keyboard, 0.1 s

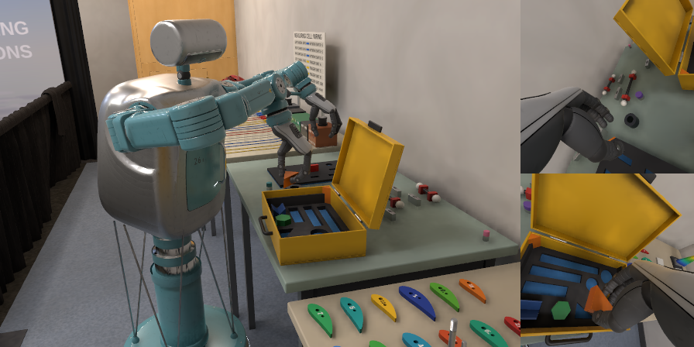R 59 374 1063, -27 96 8, 87 28 -40, 19, tips 15 28 124, 22 65 125, 4 61 125. L 200 364 1445, 0 100 0, -92 0 40, 36, tips 15 -21 124, 21 -72 125, 4 -72 125. Base. Camera 1347, -1 33 95, 100 5 0

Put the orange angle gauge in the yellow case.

R> a3 f9 s4 q2 x15
